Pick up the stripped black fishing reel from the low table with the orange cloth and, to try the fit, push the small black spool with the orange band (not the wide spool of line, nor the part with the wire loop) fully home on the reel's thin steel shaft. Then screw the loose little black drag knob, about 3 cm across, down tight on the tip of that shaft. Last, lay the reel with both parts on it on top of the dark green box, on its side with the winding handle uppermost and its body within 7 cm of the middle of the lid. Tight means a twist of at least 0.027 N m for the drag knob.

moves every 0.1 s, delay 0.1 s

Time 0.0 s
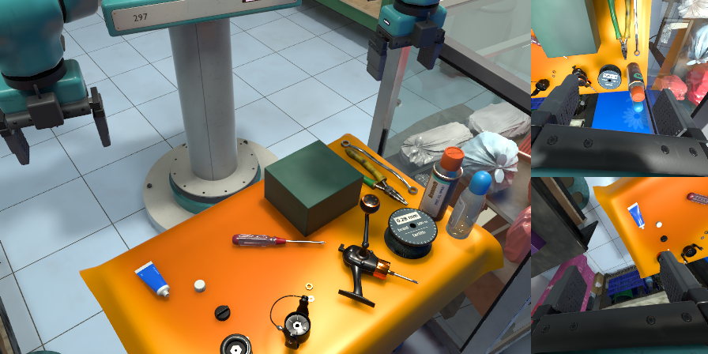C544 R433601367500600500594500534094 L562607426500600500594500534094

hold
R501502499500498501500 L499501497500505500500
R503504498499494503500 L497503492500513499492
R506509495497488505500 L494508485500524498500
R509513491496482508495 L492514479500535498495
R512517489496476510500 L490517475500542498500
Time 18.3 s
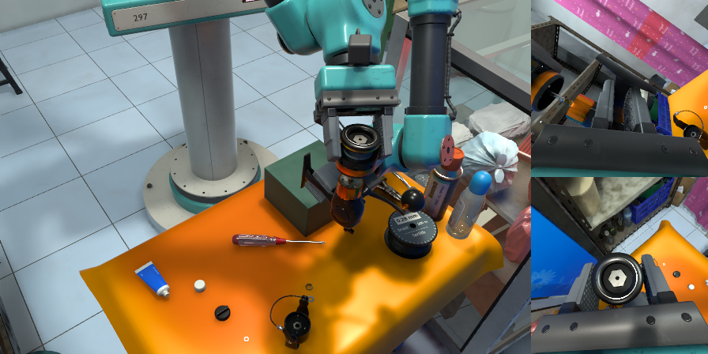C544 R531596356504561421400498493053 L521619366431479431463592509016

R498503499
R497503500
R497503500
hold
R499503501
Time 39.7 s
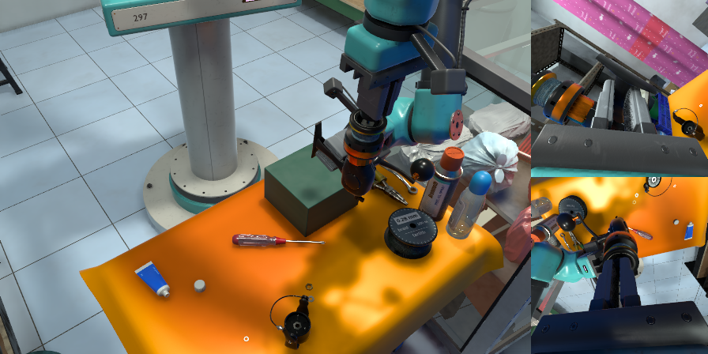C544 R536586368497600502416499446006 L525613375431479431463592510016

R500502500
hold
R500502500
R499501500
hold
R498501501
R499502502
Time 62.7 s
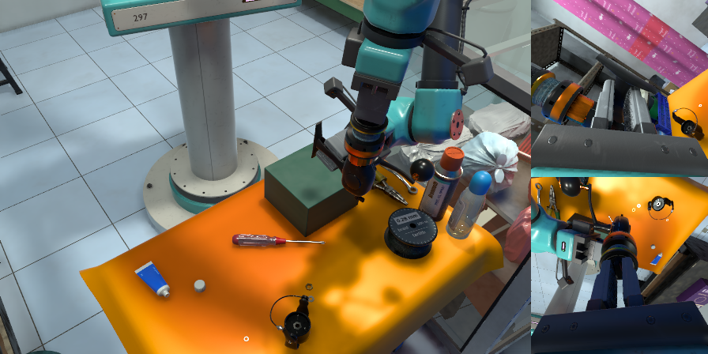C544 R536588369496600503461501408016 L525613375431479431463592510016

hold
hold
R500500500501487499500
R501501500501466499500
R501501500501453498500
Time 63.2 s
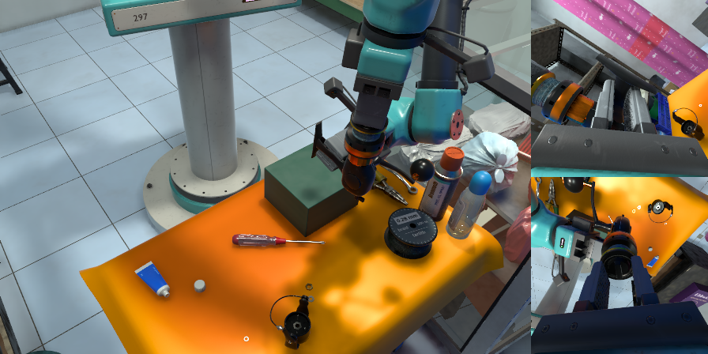C544 R536588369496600503475502403031 L525613375431479431463592510016

R500500501502450498500
R499500500502450499500
R500500500502449499500
R500500500502449498500
R500500500502448498500
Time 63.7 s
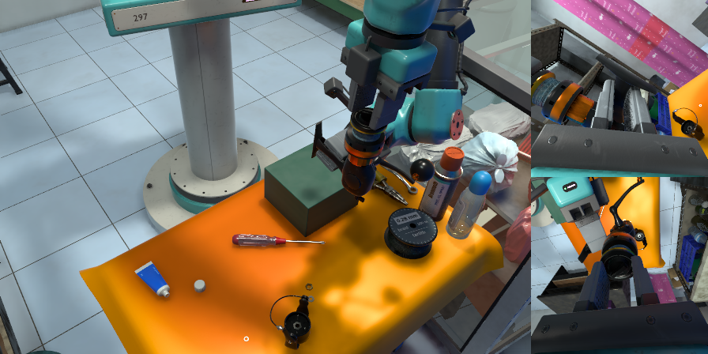C544 R536588369496600503563505423031 L525613375431479431463592510016

R500500500502448498500
R500500500502449499500
R500500500502450499500
R501500500502449498500
R500500500502449498500
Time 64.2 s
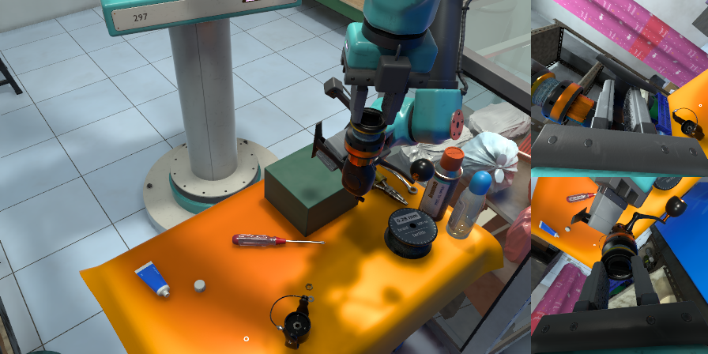C544 R536588368496600503600504508031 L525613375431479431463592510016

R499500500502450499500
R500500500501463499500
R500500500501483499500
R500500500500496500500
R500501500500500500479
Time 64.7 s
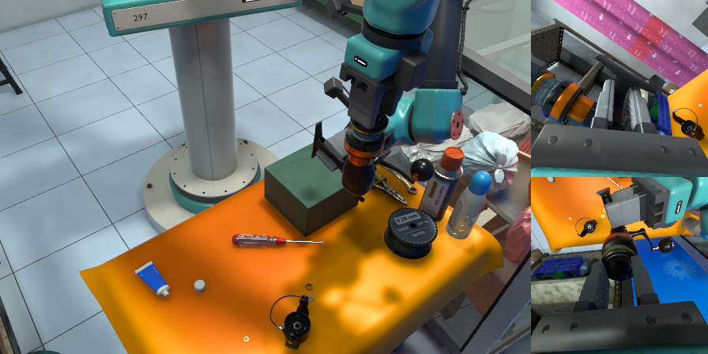C544 R536588368497600503576500565031 L525613375431479431463592510016

hold
R500500500
hold
hold
hold
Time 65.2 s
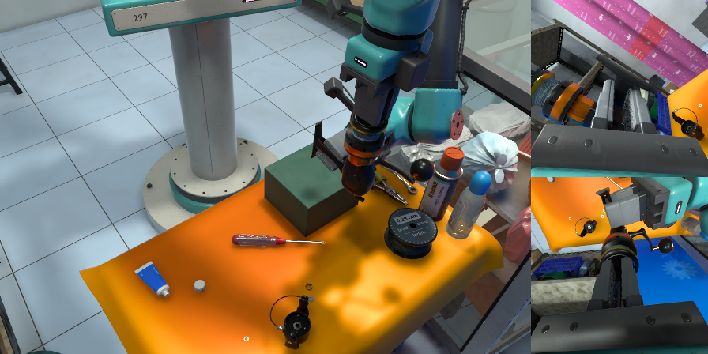C544 R536588368497600503576500565010 L525613375431479431463592510016

R499500500499513501500
R499500500499527501500
R500500501499532501500
R500500501499531501500
R500500501499524501500
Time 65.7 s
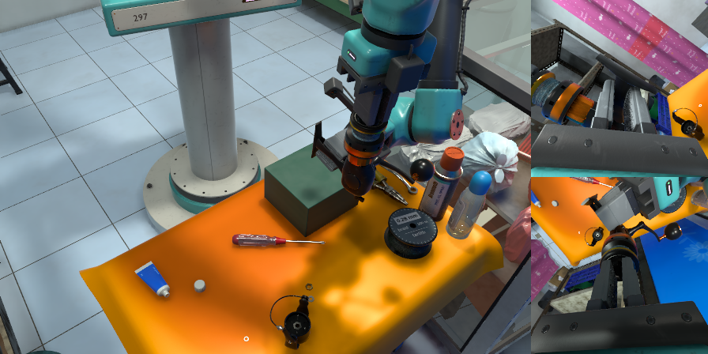C544 R536588369496600503594502533012 L525613375430479431463592510016

R500500500500492500500
hold
hold
hold
hold
R500500500500501500520
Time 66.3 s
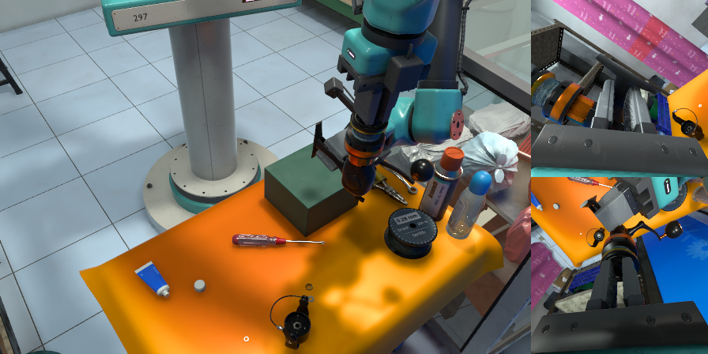C544 R536588369496600503594503535011 L525613375430479431463592510016

hold
hold
hold
R500498500500500500503
R500492499
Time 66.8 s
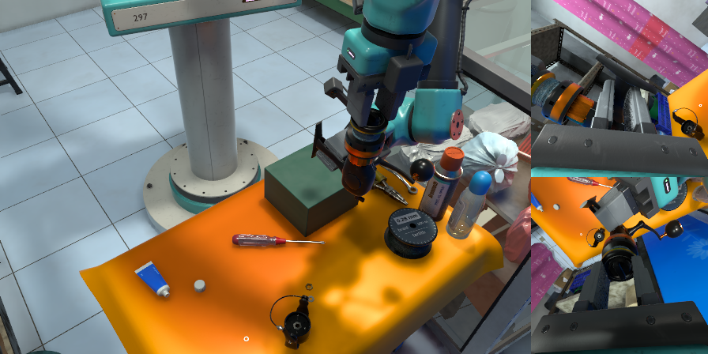C544 R536588369496600503594503534035 L525613375431479431463592510016

R497485499500500500507
R490480498
R479480496500500500504 L500500501500501499500
R463487493 L499501504502504498500
R451492491500500500504 L499503508506508495500
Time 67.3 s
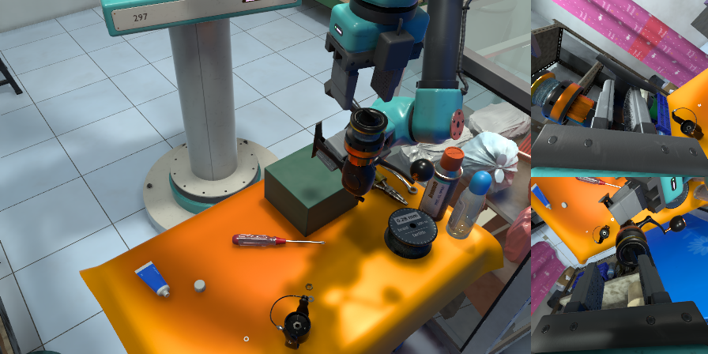C544 R529580367496600503594503534046 L525613376430480432463592511016

R445495492 L499507514511514491500
R446495495500500500505 L498511519514519488500
R445496494 L498513521515521485500
R444496493501500500504 L499512522515521483500
R444496493 L499512524515520482500
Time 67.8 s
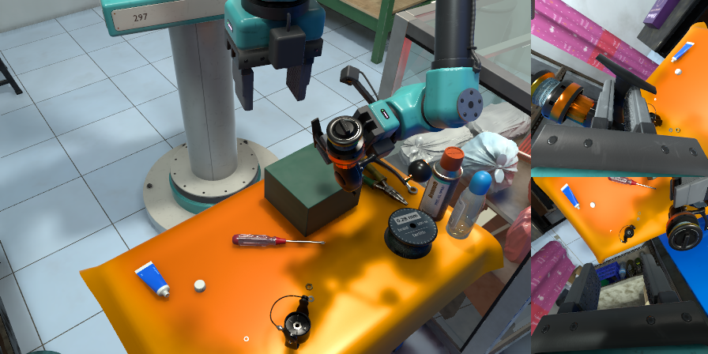C544 R503577363496600503594503534055 L525618384413506451485592537016

R448495494 L500512526514520480500
R462497496 L500513526512519478500
R475499498 L501514526511519476500
R487500499 L501513527508518475500
R496500499500500500504 L502512528505518474500
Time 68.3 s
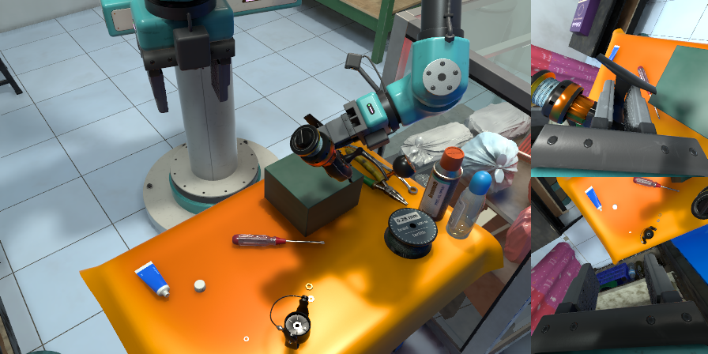C544 R479576361497600504594502534059 L525626399415552494540572556016

R501500500 L504511528502517474500
L505512527499517473500
R501500500499500500497 L506512526496517474500
L506514525493517474500
R500499500500500500500 L505516524490516477500
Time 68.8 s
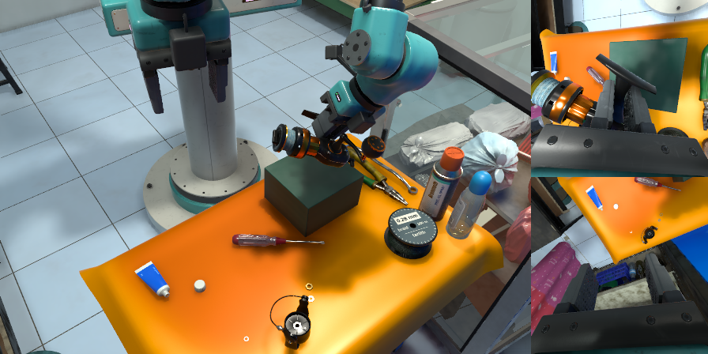C544 R479576360497600503594502534060 L528632413450585515583541538016

L503519522489515483500
R500500500 L502527516492510490500
L501533509495505495500
L501533505
L501527502
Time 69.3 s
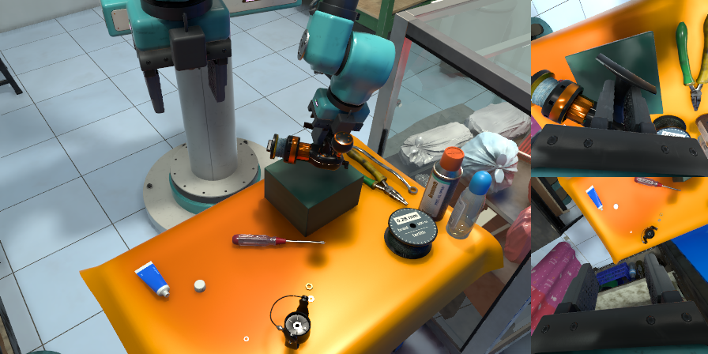C544 R478576360497600503594502534060 L530646422474596510596524517016

L500518500
L499509500
hold
L500500500
hold
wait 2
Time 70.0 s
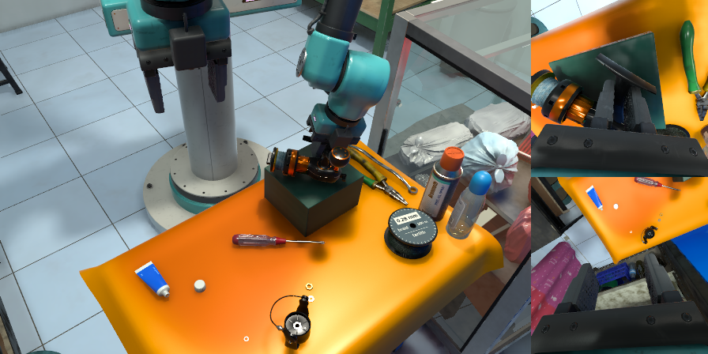C544 R478576360497600503594502534060 L530654422474596510596524516016

L500501500
L500502500
L500503500
L500502499
L499502499
L499502500
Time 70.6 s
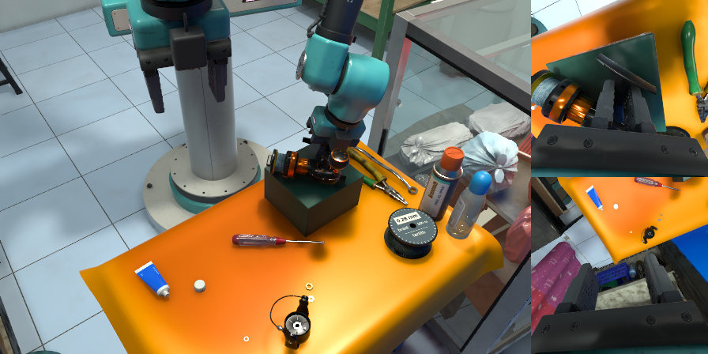C544 R478576360497600503594502534060 L530655422474596510596524516016

L500499500
hold
hold
hold
hold
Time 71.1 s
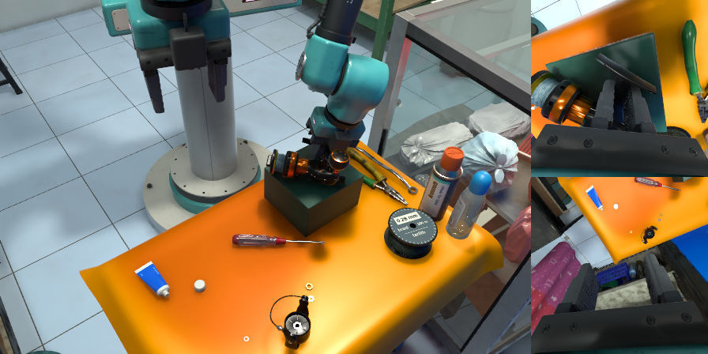C544 R478576360497600503594502534060 L530655422474596510596524516016

hold
L500500500500500500515
L500500500500500500512
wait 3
L501497500
L502493499500500501504
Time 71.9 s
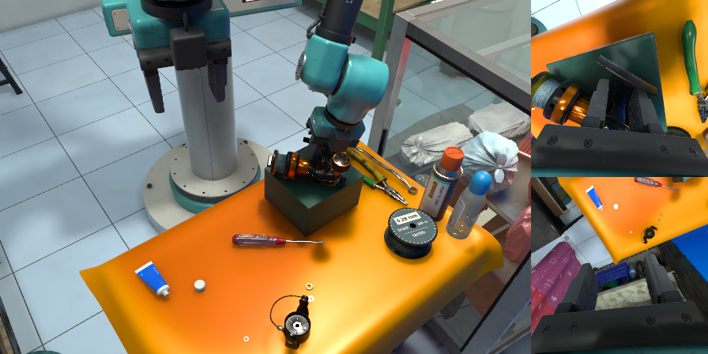C544 R478576360497600503594502534060 L530655422474596510596524516028

L504486498
L506478496500500500511
L507470495
L508465496500500500514
L510461496
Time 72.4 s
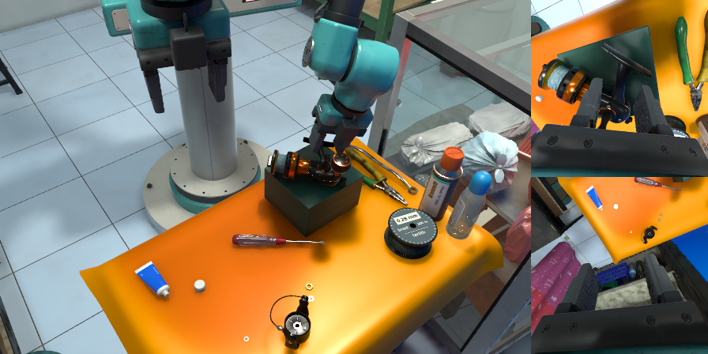C544 R478576360497600503594502534060 L532647420474596510595525517042

L511459496500500500509
L509466497
L507476498
L505488499
hold
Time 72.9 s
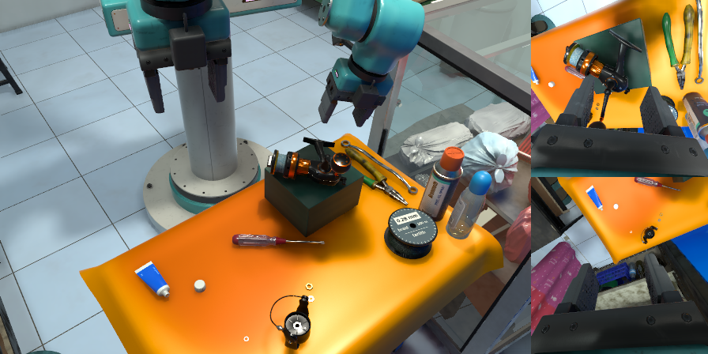C544 R478576360497600503594502534060 L537627419474596510596525516060

hold
hold
hold
hold
hold
